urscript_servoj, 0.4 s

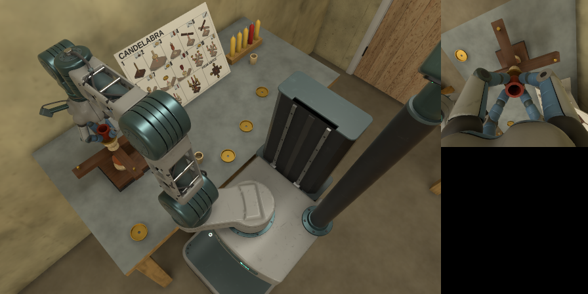R joints 38 47 3 98 0 78 71, 225 -437 233, 0 0 -100, -91 -43 0, 32, tips 0 -25 157, 25 0 158, 0 26 158, -26 0 158. Torso joints 595. Base. Camera 330 137 938, -37 -36 -86, -71 71 1
servoj([0.6554, 0.8168, 0.0558, 1.7179, -0.0004, 1.3690, 1.2308])
rq_move(204)
set_thumb([0.000, -0.025, 0.157])
set_index([0.025, 0.000, 0.158])
set_middle([0.000, 0.026, 0.158])
set_ring([-0.026, 0.000, 0.158])
set_torso([0.595])
set_base([0.000, 0.000, 0.0000])

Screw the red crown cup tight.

servoj([0.6553, 0.8179, 0.0565, 1.7178, -0.0025, 1.3692, 1.2359])
rq_move(168)
set_thumb([0.000, -0.036, 0.157])
set_index([0.037, 0.000, 0.157])
set_middle([0.000, 0.036, 0.157])
set_ring([-0.036, 0.000, 0.157])
set_base([0.000, 0.000, -0.0004])
